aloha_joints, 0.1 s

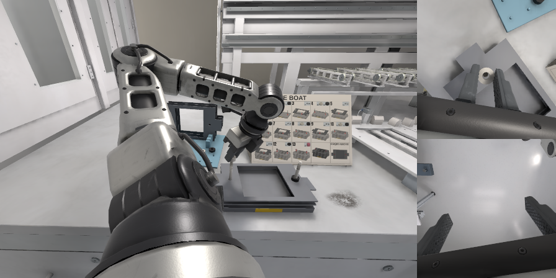R joints 95 19 68 110 78 107 49, 160 -554 1023, 0 0 -100, 0 100 0, 110. L joints 32 116 -36 127 90 -96 -42, 232 496 972, -19 39 -90, 90 44 0, 22. Torso joints 358. Base. Head 77 28. Camera 61 89 1259, 20 86 -47, 97 -23 0
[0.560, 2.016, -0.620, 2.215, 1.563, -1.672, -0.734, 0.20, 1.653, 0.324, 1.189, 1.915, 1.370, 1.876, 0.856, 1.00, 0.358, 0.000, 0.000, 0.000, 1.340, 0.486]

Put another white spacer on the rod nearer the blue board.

[0.558, 2.015, -0.638, 2.220, 1.549, -1.656, -0.727, 0.00, 1.653, 0.324, 1.189, 1.915, 1.370, 1.876, 0.856, 1.00, 0.358, 0.000, 0.000, 0.000, 1.338, 0.486]
